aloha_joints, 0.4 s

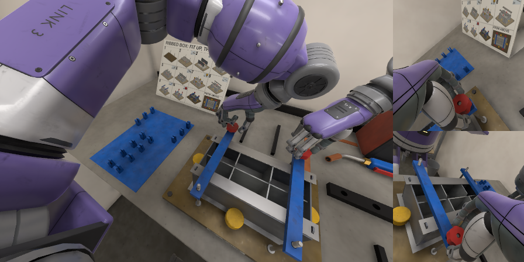R joints 122 34 -88 79 128 -90 -84, 495 -92 151, 0 0 -100, -64 77 0, 37, tips 15 20 124, 24 73 126, 6 72 125, -10 40 66. L joints 146 16 -117 98 99 -103 158, 492 102 149, 0 0 -100, -10 -99 0, 37, tips 15 -21 124, 24 -72 126, 6 -73 125, -10 -40 66. Torso joints 377. Base. Camera 172 42 436, 60 36 -71, 52 -85 0
[2.546, 0.272, -2.042, 1.719, 1.725, -1.799, 2.752, 0.38, 0.015, -0.021, 0.124, 0.024, -0.072, 0.126, 0.006, -0.073, 0.125, -0.010, -0.040, 0.066, 2.134, 0.600, -1.533, 1.382, 2.231, -1.568, -1.464, 0.39, 0.015, 0.020, 0.124, 0.024, 0.073, 0.126, 0.006, 0.072, 0.125, -0.010, 0.040, 0.066, 0.377, 0.000, 0.000, 0.000]

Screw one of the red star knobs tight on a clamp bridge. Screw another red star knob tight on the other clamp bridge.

[2.578, 0.314, -2.051, 1.833, 1.622, -1.727, 2.615, 0.28, 0.015, -0.026, 0.124, 0.023, -0.070, 0.126, 0.007, -0.067, 0.125, -0.010, -0.040, 0.065, 2.139, 0.683, -1.538, 1.492, 2.207, -1.415, -1.257, 0.16, 0.015, 0.026, 0.124, 0.024, 0.066, 0.126, 0.006, 0.070, 0.126, -0.010, 0.040, 0.066, 0.377, 0.000, 0.000, 0.000]
